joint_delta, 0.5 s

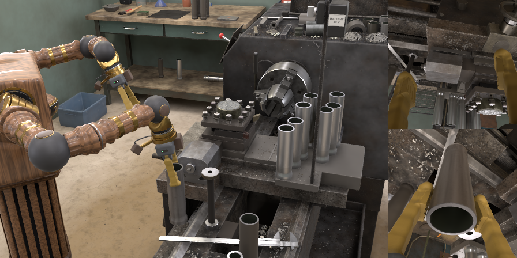R joints 142 82 43 107 -91 -84 47, 420 -490 235, 16 -8 -98, 43 90 0, 49. L joints 95 7 102 104 -103 -84 75, 418 -108 297, 30 -32 -90, 39 90 -19, 100. Torso joints 502. Camera 58 -1534 934, 34 83 -45, 92 -40 -4

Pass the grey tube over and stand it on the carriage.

R482369549654570525699480 L419515445590270675444500 T501
